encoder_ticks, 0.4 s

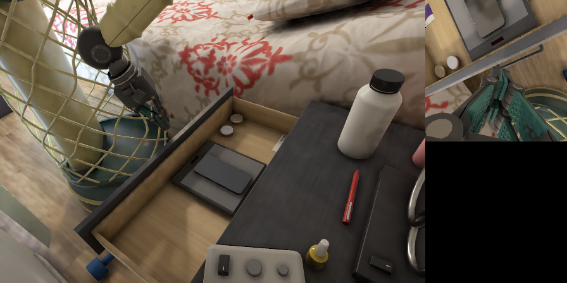R joints 83 8 -25 136 155 -79 -80, 291 -415 136, 38 0 -93, -92 -2 -38, 0. Torso joints 706. Camera 349 -961 562, 9 71 -70, 98 -19 -6
2993,2136,1767,3590,3808,1150,1141,0,706

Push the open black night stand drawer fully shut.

2949,2179,1808,3520,3807,1154,1180,0,706
